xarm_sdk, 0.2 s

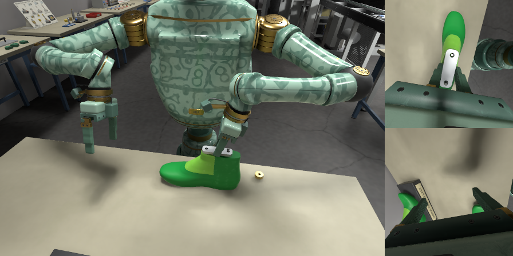R 443 -232 184, 34 1 -94, -94 3 -34, 110. L 379 99 149, 2 -29 -96, -100 4 -4, 29. Base. Camera 913 101 597, -81 -12 -58, -15 99 0
right.set_servo_cartesian([442.9, -231.7, 183.6, -160.2, 1.3, -91.6])
right.set_gripper_position(850)
left.set_servo_cartesian([378.9, 99.0, 148.6, -177.8, -16.6, -92.9])
left.set_gripper_position(224)
base.move(0.0, 0.0, 0.0)

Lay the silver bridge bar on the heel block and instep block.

right.set_servo_cartesian([443.2, -231.4, 183.5, -160.2, 1.3, -91.6])
left.set_servo_cartesian([378.3, 99.1, 146.2, -177.8, -16.6, -92.9])
left.set_gripper_position(371)
